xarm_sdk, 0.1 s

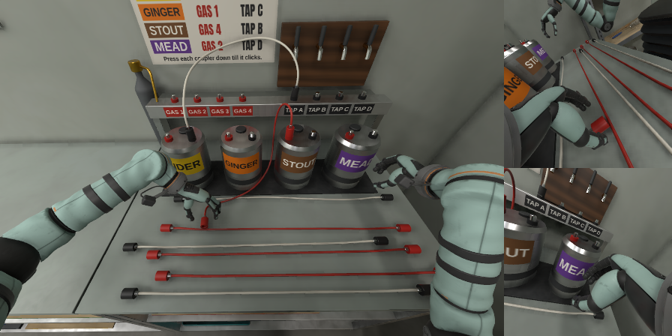R 535 -339 171, 35 27 -90, 89 -40 23, 34, tips 13 16 105, 17 63 106, 3 63 105. L 501 132 41, -27 -3 -96, -12 99 0, 57, tips 13 -7 104, 18 -76 106, 4 -77 105. Base. Head 0 32. Camera 216 -20 532, 70 1 -71, 0 -100 -1
right.set_servo_cartesian([534.9, -338.7, 170.9, 165.6, -22.1, 71.4])
right.set_gripper_position(363)
right.move_thumb(13.2, 15.7, 104.6)
right.move_index(17.4, 62.9, 105.7)
right.move_middle(3.1, 62.6, 105.3)
left.set_servo_cartesian([501.0, 132.1, 41.0, 179.9, -16.1, -172.8])
left.set_gripper_position(597)
left.move_thumb(13.1, -7.0, 104.4)
left.move_index(17.9, -75.7, 105.6)
left.move_middle(3.8, -76.6, 105.4)
base.move(0.0, 0.0, 0.0)
head.move(-0.1, 31.9)

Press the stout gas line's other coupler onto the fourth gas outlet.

right.set_servo_cartesian([534.7, -338.7, 171.0, 165.7, -22.0, 71.4])
right.move_thumb(13.1, 14.9, 104.6)
right.move_index(17.4, 62.7, 105.7)
right.move_middle(3.1, 63.1, 105.3)
left.set_servo_cartesian([500.6, 132.7, 31.7, 179.8, -16.0, -172.7])
left.set_gripper_position(417)
left.move_thumb(13.1, -13.0, 104.4)
left.move_index(17.9, -64.7, 105.6)
left.move_middle(3.8, -64.6, 105.4)
